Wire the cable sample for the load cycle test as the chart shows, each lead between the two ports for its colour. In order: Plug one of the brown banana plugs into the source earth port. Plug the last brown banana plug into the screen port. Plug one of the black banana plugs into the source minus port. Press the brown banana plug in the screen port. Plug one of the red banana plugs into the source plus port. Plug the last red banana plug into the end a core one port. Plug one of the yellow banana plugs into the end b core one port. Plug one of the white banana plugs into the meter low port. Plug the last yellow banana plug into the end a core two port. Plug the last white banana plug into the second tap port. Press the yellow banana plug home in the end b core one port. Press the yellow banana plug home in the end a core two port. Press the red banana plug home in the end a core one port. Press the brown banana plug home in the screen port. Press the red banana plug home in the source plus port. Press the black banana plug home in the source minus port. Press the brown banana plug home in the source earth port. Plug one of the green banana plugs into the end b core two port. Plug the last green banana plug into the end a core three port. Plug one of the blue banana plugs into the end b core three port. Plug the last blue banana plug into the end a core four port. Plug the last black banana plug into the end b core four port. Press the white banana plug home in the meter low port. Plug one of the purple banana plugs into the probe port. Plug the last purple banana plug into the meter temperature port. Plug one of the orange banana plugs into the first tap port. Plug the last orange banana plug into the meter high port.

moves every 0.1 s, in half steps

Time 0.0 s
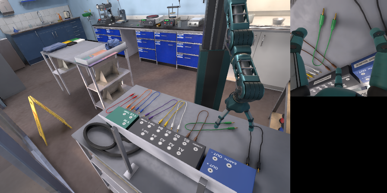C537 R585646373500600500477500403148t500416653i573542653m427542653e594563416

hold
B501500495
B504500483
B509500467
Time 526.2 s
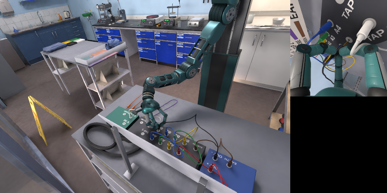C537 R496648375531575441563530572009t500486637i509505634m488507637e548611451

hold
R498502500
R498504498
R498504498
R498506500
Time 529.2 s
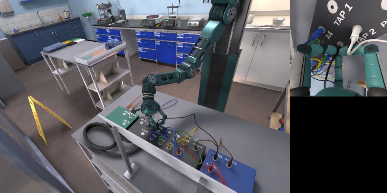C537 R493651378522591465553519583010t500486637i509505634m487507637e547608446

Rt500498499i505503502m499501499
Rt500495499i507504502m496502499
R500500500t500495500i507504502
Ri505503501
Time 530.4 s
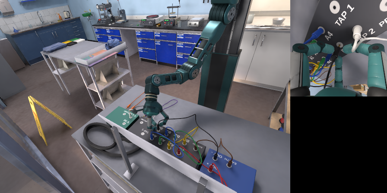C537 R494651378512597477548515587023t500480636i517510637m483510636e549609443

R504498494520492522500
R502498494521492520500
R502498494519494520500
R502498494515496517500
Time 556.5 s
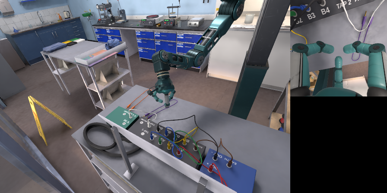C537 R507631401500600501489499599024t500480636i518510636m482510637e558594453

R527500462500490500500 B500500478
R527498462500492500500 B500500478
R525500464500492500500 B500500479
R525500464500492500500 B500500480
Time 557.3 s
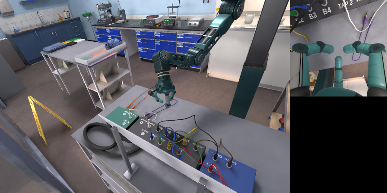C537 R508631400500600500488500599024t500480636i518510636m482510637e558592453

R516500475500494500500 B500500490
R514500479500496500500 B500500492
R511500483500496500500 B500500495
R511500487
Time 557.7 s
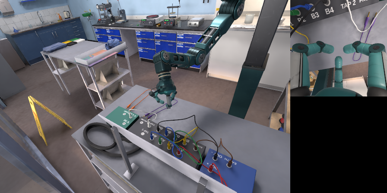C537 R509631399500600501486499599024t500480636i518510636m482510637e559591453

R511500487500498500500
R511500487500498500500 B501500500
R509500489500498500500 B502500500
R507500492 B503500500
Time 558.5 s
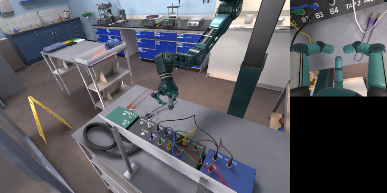C537 R511631396500600501485499599024t500480636i518510636m482510637e559592452

R513500491 B508500500
R513500489 B509500500
R513500491 B509500500
R515500489 B509500500
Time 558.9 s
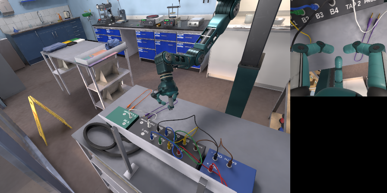C537 R511631396500600501485499599024t500480636i518510636m482510637e557592453

R519500487 B510500500
R519498485 B512500500
R519498485 B513500500
R519500485 B513500500
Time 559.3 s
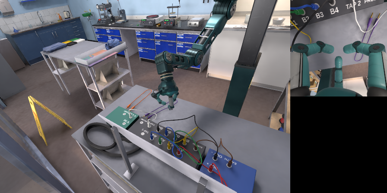C537 R511631396499600501485499599024t500480636i518510636m482510637e556593455

R521500486 B513500500
R523500484 B514500500
R523500482 B514500500
R523500482 B515500500
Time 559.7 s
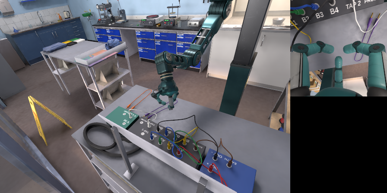C537 R511631396500600501485499599024t500480636i518510636m482510637e554594456

R523500482 B516500500
R525500482 B516500500
R525500482 B516500500
R528500480 B517500500
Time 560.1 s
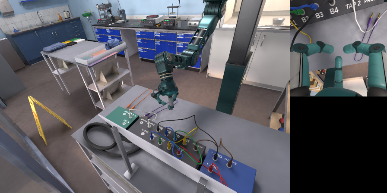C537 R511631396500600501485499599024t500480636i518510636m482510637e551595458

R528500478 B517500500
R526500480 B517500500
R528500480 B517500500
R528498480 B518500500
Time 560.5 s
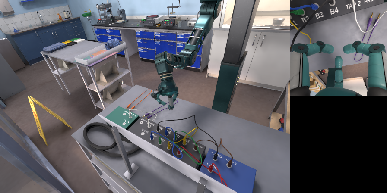C537 R511631396500600501485499599024t500480636i518510636m482510637e548596461

R528498480 B518500500
R528500478 B517500500
R528500480 B517500500
R530500478 B517500500
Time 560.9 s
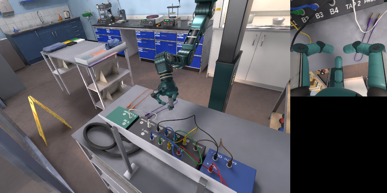C537 R511631396500600501485499599024t500480636i518510636m482510637e546596463

R528500480 B518500500
R528500480 B517500500
R526498480 B517500500
R526498480 B516500500
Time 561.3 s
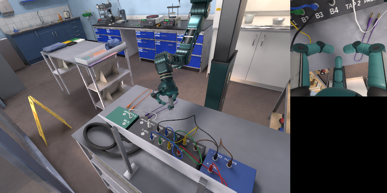C537 R511631396500600501485499599024t500480636i518510636m482510637e543595465

R526500480 B516500500
R527500482 B516500500
R525500482 B516500500
R523500484 B515500500
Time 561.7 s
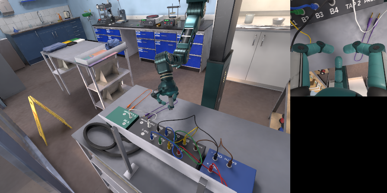C537 R511631396500600501485499599024t500480636i518510636m482510637e540595467

R523500484 B514500500
R521500484 B514500500
R521500484 B514500500
R521500486 B513500500
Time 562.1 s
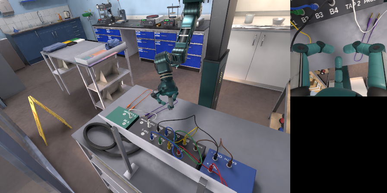C537 R511631396500600501485499599024t500480636i518510636m482510637e538594469

R519500485 B512500500
R517500485 B511500500
R517498487 B510500500
R517498489 B510500500
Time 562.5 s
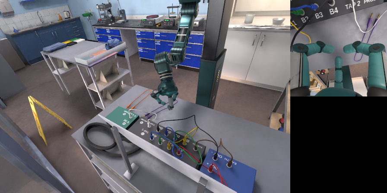C537 R511631396500600501485499599024t500480636i518510636m482510637e536593470

R515500489 B509500500
R513500491 B508500500
R511500493 B507500500
R511500493 B506500500
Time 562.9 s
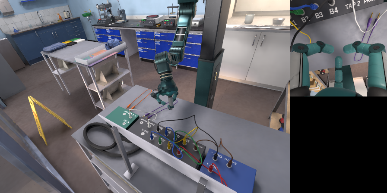C537 R511631396500600501485499599024t500480636i518510636m482510637e534592471

R509500493 B505500500
R506500494 B505500500
R506500496 B504500500
R504500498 B503500500
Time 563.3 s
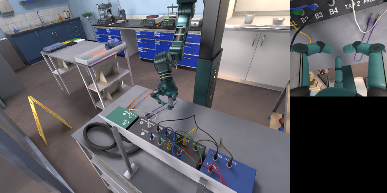C537 R511631396500600501485499599024t500480636i518510636m482510637e533592471

R504500498
hold
B500500501
hold
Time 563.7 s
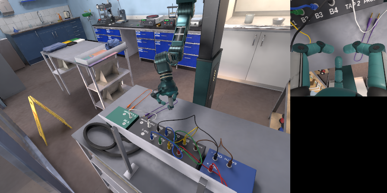C537 R511631396500600501485499599024t500480636i518510636m482510637e533592471

B500500502
R498498500 B500500503
R496498502 B500500504
R496500502 B500500504
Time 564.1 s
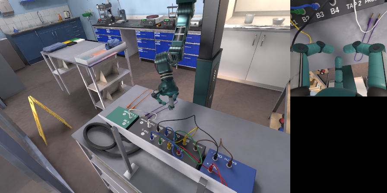C537 R511631396500600501484499599024t500480636i518510636m482510637e534592471

R496500502500502500500 B501500504
R494500504 B501500505
R492500505 B500500506
R492500505500502500500 B500500507
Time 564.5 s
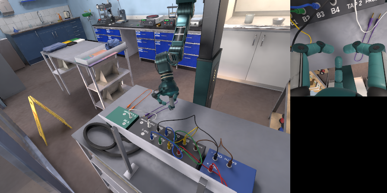C537 R512631396500600501483499599024t500480636i518510636m482510637e534592471

R492500503 B501500508
R490500505500502500500 B501500508
R487500507500504500500 B500500509
R487500507500504500500 B500500509
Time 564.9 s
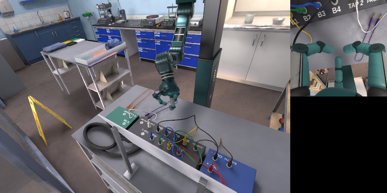C537 R512631395500600501483499599024t500480636i518510636m482510637e534592471

R487500507500504500500 B501500510
R485500507500504500500 B501500511
R483500509500504500500 B501500512
R481498509500504500500 B501500512
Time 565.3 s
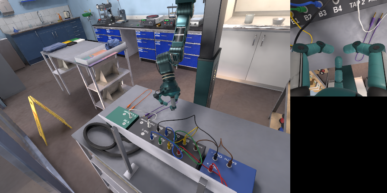C537 R513631395500600501483499599024t500480636i518510636m482510637e534593471

R481498511500504500500 B501500512
R479498510500504500500 B501500513
R479500510500504500500 B501500514
R479500508500506500500 B501500515
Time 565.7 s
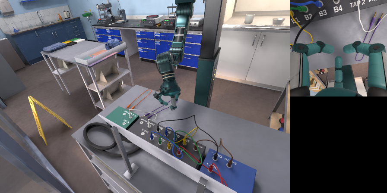C537 R514631395500600501482499598024t500480636i518510636m482510637e534593470

R477500510500506500500 B501500515
R477500512500506500500 B501500516
R475500512500506500500 B501500516
R475500512500506500500 B501500517
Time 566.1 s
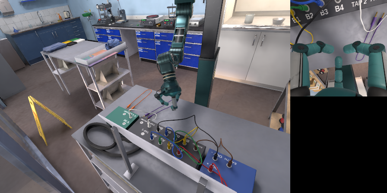C537 R514631394500600500482500598024t500480636i518510636m482510637e534594470

R473500514500506500500 B501500517
R473500514500506500500 B501500518
R471500514500506500500 B501500519
R471500514500508500500 B502500519
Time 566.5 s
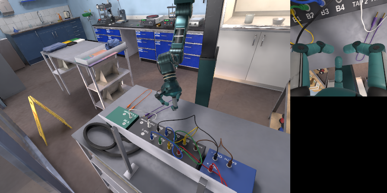C537 R515631394500600500481500598024t500480636i518510636m482510637e533595470

R469500516500508500500 B502500519
R467500515500508500500 B501500520
R469500516500506502500 B501500521
R469500516500508502500 B502500521
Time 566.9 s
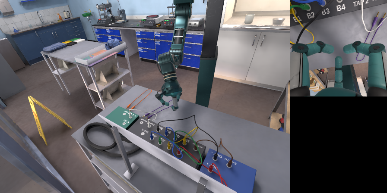C537 R515631394500600500481500598024t500480636i518510636m482510637e533596469

R467500515500508500500 B502500521
R463500517500508500500 B501500521
R463500517500508500500 B501500522
R465500517502508500500 B502500523
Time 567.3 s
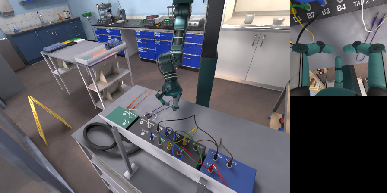C537 R516631394500600500481500598024t500480636i518510636m482510637e533597469

R465498517502508500500 B502500523
R463498517500510500500 B501500523
R461500517500510500500 B501500523
R462500519500510500500 B502500524
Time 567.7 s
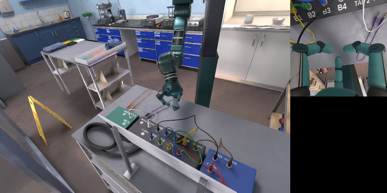C537 R516631394500600500481500598024t500480636i518510636m482510637e533598468

R462500519500510500500 B502500524
R460500519500508500500 B502500524
R458500519500508500500 B502500524
R458500519500510500500 B502500525
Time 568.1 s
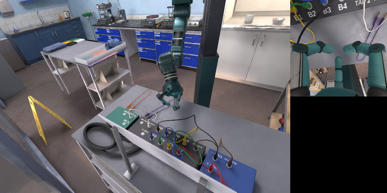C537 R516631394500600500480500598024t500480636i518510636m482510637e532599468

R458500519500510500500 B501500525
R460500519500510502500 B501500525
R460500519500510502500 B502500525
R458500521500510500500 B502500526
